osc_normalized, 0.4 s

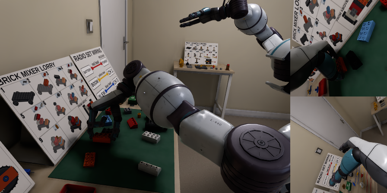R 482 -539 450, 97 7 -25, 1 -98 -22, 119, tips 21 -14 152, 30 130 154, 6 130 155. L 901 -68 37, 8 46 -89, -98 18 0, 36, tips 21 -18 153, 22 -95 154, 8 -53 89. Base. Camera 825 539 414, -11 -93 -35, -99 11 4

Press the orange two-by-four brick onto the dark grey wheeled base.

[0.000, 0.000, 0.000, 0.000, 0.000, 0.000, -1.00, 0.000, 0.000, 0.000, 0.000, 0.000, 0.000, 0.000, 0.000, 0.000, -0.111, -0.046, 0.206, 0.000, 0.005, -0.554, 0.64, 0.005, -0.011, -0.006, 0.003, 0.014, -0.007, -0.001, 0.001, -0.024, 0.000, 0.000, 0.000]
